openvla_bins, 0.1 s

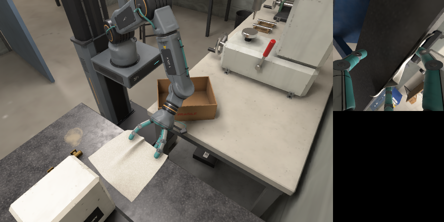R -68 133 819, -50 87 -1, -38 -23 -90, 124, tips 0 -62 148, 64 38 148, -63 37 148. Camera 771, -3 -68 -73

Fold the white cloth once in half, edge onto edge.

128 128 127 128 128 128 200 128 129 128 126 127 127 130 128 127
